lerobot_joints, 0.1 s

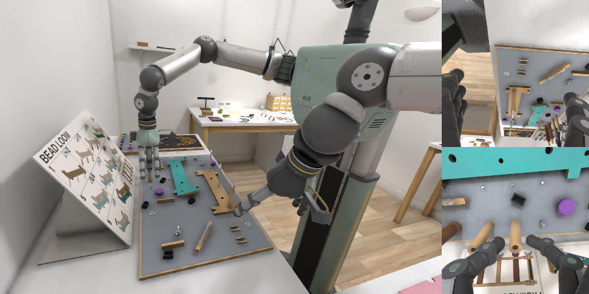R joints 103 30 -126 75 -64 18 53, 626 -269 83, 0 0 -100, 12 99 0, 27, tips 0 -23 144, 23 102 129, 0 22 147, -23 102 129. L joints 103 61 -106 124 -62 16 -31, 429 174 169, -5 -41 -91, 99 -12 0, 126, tips 0 76 145, 23 -74 147, 0 -74 147, -23 -74 147. Torso joints 756. Camera 720 466 456, -43 -82 -37, -90 43 9
{"right_j1.pos": 102.7, "right_j2.pos": 29.6, "right_j3.pos": -126.3, "right_j4.pos": 74.9, "right_j5.pos": -63.5, "right_j6.pos": 18.2, "right_j7.pos": 52.9, "right_grip.pos": 22, "right_thumb_x.pos": 0.0, "right_thumb_y.pos": -23.1, "right_thumb_z.pos": 144.4, "right_index_x.pos": 23.0, "right_index_y.pos": 102.4, "right_index_z.pos": 129.1, "right_middle_x.pos": 0.0, "right_middle_y.pos": 21.8, "right_middle_z.pos": 146.5, "right_ring_x.pos": -23.0, "right_ring_y.pos": 102.4, "right_ring_z.pos": 129.4, "left_j1.pos": 103.4, "left_j2.pos": 60.8, "left_j3.pos": -105.6, "left_j4.pos": 124.4, "left_j5.pos": -62.4, "left_j6.pos": 16.0, "left_j7.pos": -30.6, "left_grip.pos": 100, "left_thumb_x.pos": 0.0, "left_thumb_y.pos": 75.7, "left_thumb_z.pos": 144.9, "left_index_x.pos": 23.0, "left_index_y.pos": -74.1, "left_index_z.pos": 146.5, "left_middle_x.pos": 0.0, "left_middle_y.pos": -74.1, "left_middle_z.pos": 146.5, "left_ring_x.pos": -23.0, "left_ring_y.pos": -74.1, "left_ring_z.pos": 146.5, "t1.pos": 755.6}

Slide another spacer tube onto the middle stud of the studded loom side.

{"right_j1.pos": 102.8, "right_j2.pos": 29.7, "right_j3.pos": -126.3, "right_j4.pos": 75.0, "right_j5.pos": -63.5, "right_j6.pos": 18.2, "right_j7.pos": 52.9, "right_grip.pos": 19, "right_thumb_x.pos": 0.0, "right_thumb_y.pos": -21.1, "right_thumb_z.pos": 144.4, "right_index_x.pos": 23.0, "right_index_y.pos": 102.5, "right_index_z.pos": 129.0, "right_middle_x.pos": 0.0, "right_middle_y.pos": 18.8, "right_middle_z.pos": 146.5, "right_ring_x.pos": -23.0, "right_ring_y.pos": 102.7, "right_ring_z.pos": 129.3, "left_j1.pos": 103.4, "left_j2.pos": 60.8, "left_j3.pos": -105.6, "left_j4.pos": 124.4, "left_j5.pos": -62.4, "left_j6.pos": 16.0, "left_j7.pos": -30.6, "left_grip.pos": 100, "left_thumb_x.pos": 0.0, "left_thumb_y.pos": 75.8, "left_thumb_z.pos": 144.9, "left_index_x.pos": 23.0, "left_index_y.pos": -74.1, "left_index_z.pos": 146.5, "left_middle_x.pos": 0.0, "left_middle_y.pos": -74.1, "left_middle_z.pos": 146.5, "left_ring_x.pos": -23.0, "left_ring_y.pos": -74.1, "left_ring_z.pos": 146.5, "t1.pos": 755.6}
